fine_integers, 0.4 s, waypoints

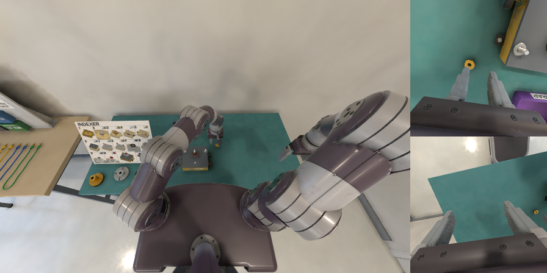R 267 -393 305, 0 0 -100, 0 100 0, 94. L 484 -65 83, 1 -1 -100, -2 100 -1, 36. Base. Head 0 57. Camera 13 -3 870, 54 0 -84, 0 -100 0
26666,-39324,30465,-12,31381,62,9400,48404,-6524,8297,-373,31360,-120,3623,0,0,0,-16,9949

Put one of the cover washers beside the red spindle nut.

26648,-39290,30489,-13,31373,43,9400,44502,5070,14937,-395,31440,-39,3623,10,-16,-1,-16,9949
